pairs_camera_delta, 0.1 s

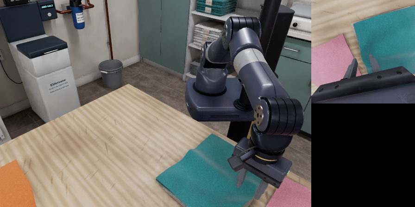R 229 206 578, -1 82 58, -72 -41 56, 37. Camera 584, 1 -82 -58

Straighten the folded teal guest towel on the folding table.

position x=-9 y=-9 z=+11 rotation rx=+0.1 ry=-7.8 rz=-5.5
